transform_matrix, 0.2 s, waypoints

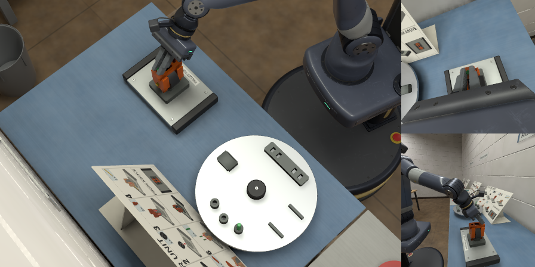R 630 -114 109, 60 16 -79, 26 -97 1, 9. Base. Camera 842 655 1482, -15 -37 -92, -90 44 -2
matrix: 0.760 0.261 0.595 0.630 0.209 -0.965 0.155 -0.114 0.615 0.007 -0.788 0.109; gripper: 0.009
base: 0.000 0.000 0.000

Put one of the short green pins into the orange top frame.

matrix: 0.760 0.261 0.595 0.629 0.210 -0.965 0.155 -0.114 0.615 0.007 -0.789 0.108; gripper: 0.024
